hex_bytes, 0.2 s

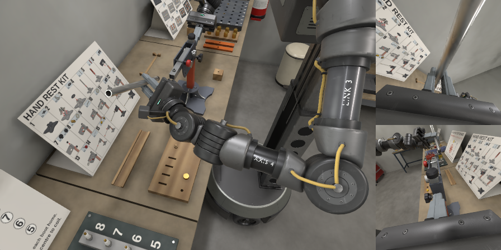R 31 507 845, -30 42 -85, -94 0 33, 0. L -118 440 528, -60 -2 80, 51 -78 37, 15. Base. Camera 771, 1 77 64, 100 -1 0

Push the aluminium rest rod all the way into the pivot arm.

800800800800800800FFC78C74C78A819814647FFF800800800
